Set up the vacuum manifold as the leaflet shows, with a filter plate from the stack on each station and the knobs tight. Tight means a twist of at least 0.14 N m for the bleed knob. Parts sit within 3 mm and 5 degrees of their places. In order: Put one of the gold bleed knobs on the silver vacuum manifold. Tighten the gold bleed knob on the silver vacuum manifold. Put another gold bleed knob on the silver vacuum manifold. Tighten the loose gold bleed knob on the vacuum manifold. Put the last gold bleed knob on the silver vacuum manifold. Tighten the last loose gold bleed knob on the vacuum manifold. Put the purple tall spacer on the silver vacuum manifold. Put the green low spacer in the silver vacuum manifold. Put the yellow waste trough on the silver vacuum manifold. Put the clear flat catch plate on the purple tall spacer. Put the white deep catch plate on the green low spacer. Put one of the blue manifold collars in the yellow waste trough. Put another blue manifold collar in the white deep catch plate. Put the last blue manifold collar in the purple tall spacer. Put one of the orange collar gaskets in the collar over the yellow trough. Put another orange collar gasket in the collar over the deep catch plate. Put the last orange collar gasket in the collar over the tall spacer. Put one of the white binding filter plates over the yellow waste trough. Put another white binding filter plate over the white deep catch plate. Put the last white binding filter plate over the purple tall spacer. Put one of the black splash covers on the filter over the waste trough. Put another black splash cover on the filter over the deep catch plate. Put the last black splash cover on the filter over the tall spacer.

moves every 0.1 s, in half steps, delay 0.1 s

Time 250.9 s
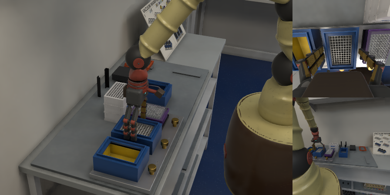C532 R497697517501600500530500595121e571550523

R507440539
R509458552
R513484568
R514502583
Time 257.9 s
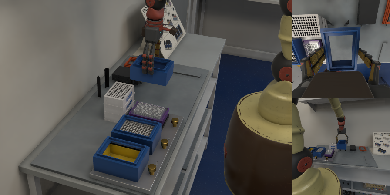C532 R511673590500600500529500596112e587542548

R499486416
R497490403498502499500
R498492398
R500492400
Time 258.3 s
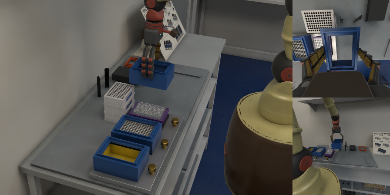C532 R510671573500600500530500595112e590540540

R498498410
R498508422
R498526438
R498542452
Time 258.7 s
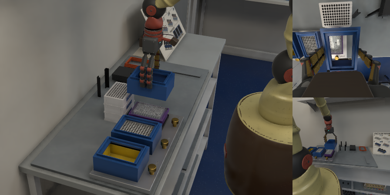C532 R509672555501600500530499595112e590539535

R501550468
R501550482499502502500
R504536493
R504522500499500502500
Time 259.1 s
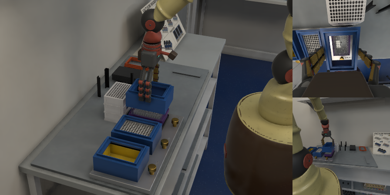C532 R509683549501600500531500595112e585542535

R503506502
hold
hold
hold
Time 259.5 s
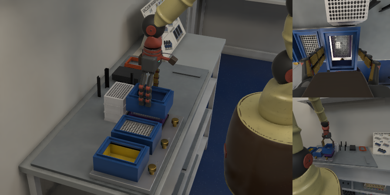C532 R509685549500600500531500595112e584543535

hold
hold
hold
R502496504
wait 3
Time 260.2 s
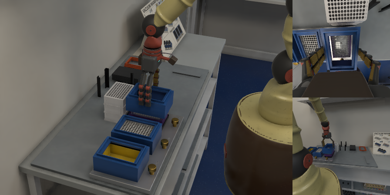C532 R509685550500600499531500595112e584543535

R502504501
R502512501
R502520501
R502520501
R502524501
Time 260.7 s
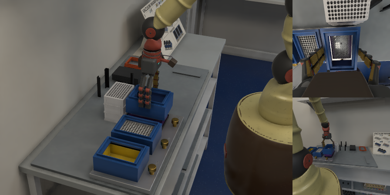C532 R509689550500600499531500595112e582545536

R502528501
R503532499
R504530500
R502520501
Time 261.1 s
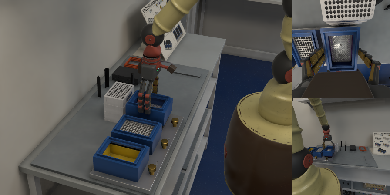C532 R509695550500600499531500595112e577548537

R502514501
R502512501
R504512500
R504508500
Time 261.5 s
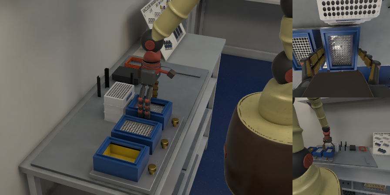C532 R509699550500600500531500595112e575549537

R503504499
R503500499
hold
hold
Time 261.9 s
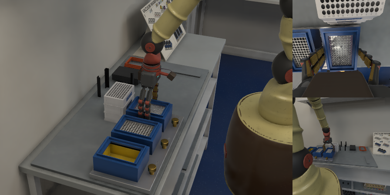C532 R509701550500600500531500595112e575550537

R502500501
hold
R502502501500500500514
R502502501500500500509
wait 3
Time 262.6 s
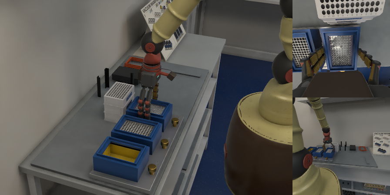C532 R509701550500600499531500595115e574550537

hold
hold
hold
hold
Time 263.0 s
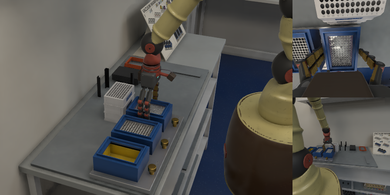C532 R509701550500600500531500595121e574550537

R502482501
R501464505
R500438516
R500422528500500500478
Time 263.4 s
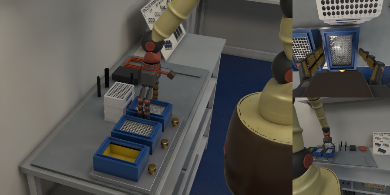C532 R509697550500600500531500595121e578547537

R496414546
R497422563
R496446581
R492474595
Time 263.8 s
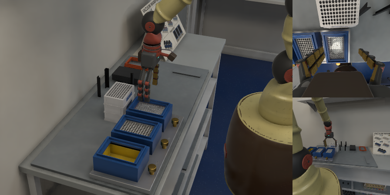C532 R508681560499600499531501595120e585543540

R489498608
R490510615
R492514619
R491512620
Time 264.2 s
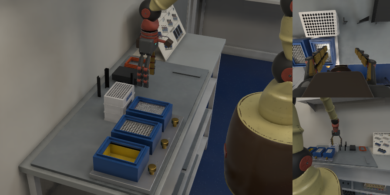C532 R506681582500600499531501595099e580546550

R491514620
R489516619
R489518619
R489514619
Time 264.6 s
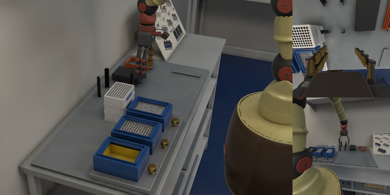C532 R504684606500600498531501595099e574553563

R490514618
R491512616
R491512616
R490510618
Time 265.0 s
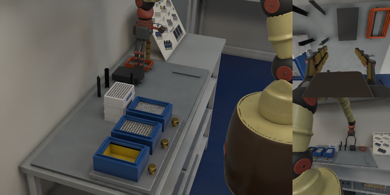C532 R501688630500600498531501595099e569563576

R492512619
R492512619
R492514611
R491518602
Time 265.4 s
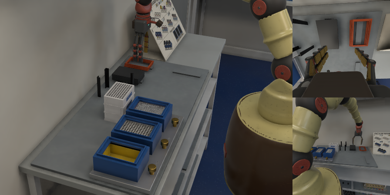C532 R500690655500600498531501595099e566576591

R491534585
R493550570
R495562551
R499562537
